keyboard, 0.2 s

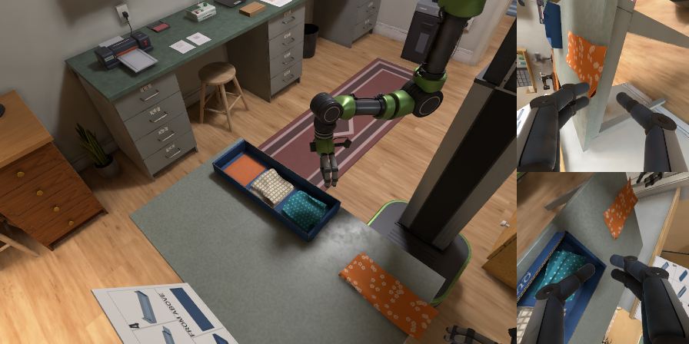R 173 795 612, 8 67 -74, 7 -74 -66, 22, tips 0 -20 145, 12 18 147, -12 19 146. L 444 921 175, -68 53 50, 43 85 -31, 38, tips 0 28 146, 12 -27 147, -12 -27 147. Base. Camera 950, -5 77 64, 100 7 0

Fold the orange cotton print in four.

L> a12 f9 w10 e1 l1 z8
